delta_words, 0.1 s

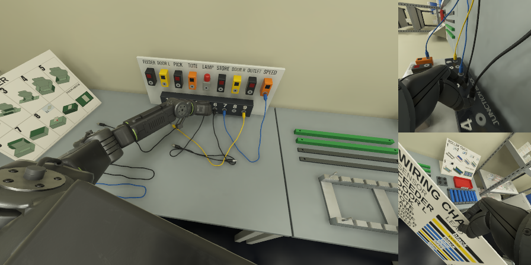R 758 260 -139, -16 98 -10, 80 19 56, 0, tips 12 33 104, 17 43 105, 3 43 104, -11 41 102, -23 41 92. L 24 612 563, 9 68 73, -99 0 13, 14, tips 12 -20 105, 13 -57 105, 6 -36 58, -8 -35 52, -19 -34 48. Base. Head 23 54. Camera 1532, 0 81 58, 100 0 0

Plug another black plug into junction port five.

R left 1 up 1 tipaway 0t501530482i499477486m501495497r502495498l500500500 L left 28 up 22 near 13 tipnear 1 ccw 4 close 1t500500500i500500500m500501502r500500502l500500501 B500500500
